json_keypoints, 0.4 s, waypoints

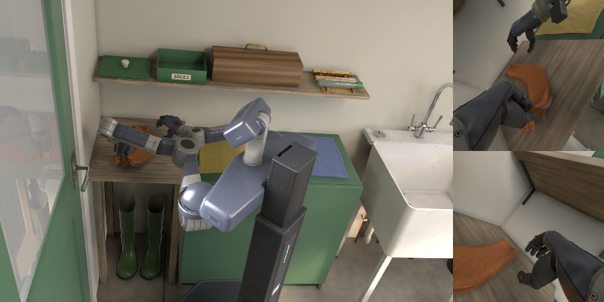R 625 -196 897, 62 -10 -78, 77 -14 63, 44, tips 15 17 124, 21 77 126, 4 77 125, -13 77 121, -27 78 109. L 604 52 897, 5 4 -100, -32 95 2, 1, tips 15 -35 126, 20 -52 126, 5 -50 127, -12 -47 121, -27 -49 110. Base. Camera -534 1057 2098, 43 -67 -60, -79 -61 12
{"right": {"points": [550.7, -183.2, 990.3, 600.5, -191.4, 876.9, 649.7, -200.1, 917.2], "thumb": [15.1, 17.5, 124.1], "index": [21.1, 76.7, 125.5], "middle": [3.8, 76.5, 125.1], "ring": [-12.7, 76.8, 121.3], "little": [-27.3, 78.2, 109.1]}, "left": {"points": [598.0, 47.6, 1016.7, 600.8, 62.1, 897.1, 607.5, 42.1, 896.7], "thumb": [14.5, -34.8, 125.6], "index": [20.0, -51.5, 126.0], "middle": [4.9, -50.1, 126.9], "ring": [-12.5, -47.0, 121.4], "little": [-27.4, -49.1, 109.5]}, "base": [0.0, 0.0, 0.000]}

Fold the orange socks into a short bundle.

{"right": {"points": [550.8, -183.2, 990.1, 600.7, -191.4, 876.6, 649.7, -200.1, 916.9], "thumb": [15.1, 17.6, 124.1], "index": [21.2, 76.6, 125.8], "middle": [3.7, 76.6, 125.0], "ring": [-12.6, 76.3, 121.2], "little": [-27.3, 78.4, 109.1]}, "left": {"points": [613.0, 17.8, 1039.7, 610.7, 33.8, 920.4, 618.7, 15.1, 919.5], "thumb": [17.4, -57.1, 117.5], "index": [19.9, -38.6, 121.0], "middle": [4.8, -43.2, 123.0], "ring": [-12.5, -46.8, 121.4], "little": [-27.5, -49.9, 109.5]}, "base": [0.0, 0.2, 0.000]}
